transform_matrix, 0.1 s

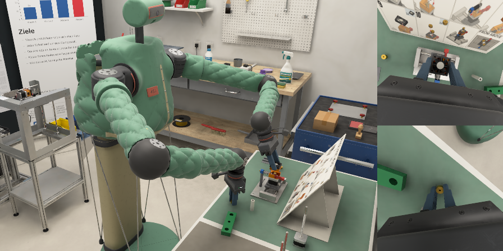R 610 -101 14, 0 1 -100, -74 67 0, 17. L 726 79 137, 43 0 -90, 1 -100 0, 41. Base. Camera 1040 -1224 900, -46 79 -41, 86 51 1
right matrix: -0.671 -0.742 0.004 0.610 -0.742 0.671 0.005 -0.101 -0.006 0.001 -1.000 0.014; gripper: 0.017
left matrix: 0.905 0.007 0.426 0.726 0.006 -1.000 0.004 0.079 0.426 -0.001 -0.905 0.137; gripper: 0.041
base: 0.000 0.000 0.000

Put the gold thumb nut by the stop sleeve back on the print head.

right matrix: -0.671 -0.742 0.003 0.610 -0.742 0.671 0.006 -0.101 -0.006 0.002 -1.000 0.020; gripper: 0.011
left matrix: 0.905 0.007 0.425 0.726 0.005 -1.000 0.004 0.079 0.425 -0.001 -0.905 0.135; gripper: 0.035
